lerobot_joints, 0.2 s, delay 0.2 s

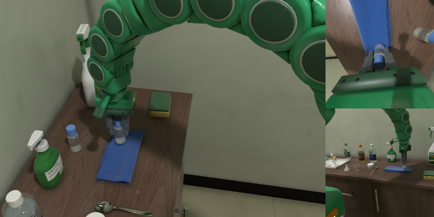R joints -58 15 -4 19 7 19 56, 364 604 865, 0 -1 -100, -8 100 -1, 29. Camera -236 378 1473, 75 13 -65, 17 -99 0
{"j1.pos": -57.8, "j2.pos": 15.5, "j3.pos": -4.4, "j4.pos": 18.9, "j5.pos": 7.2, "j6.pos": 19.4, "j7.pos": 55.5, "grip.pos": 31}

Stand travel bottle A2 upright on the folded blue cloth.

{"j1.pos": -57.8, "j2.pos": 15.7, "j3.pos": -4.5, "j4.pos": 19.2, "j5.pos": 7.4, "j6.pos": 18.8, "j7.pos": 55.4, "grip.pos": 25}
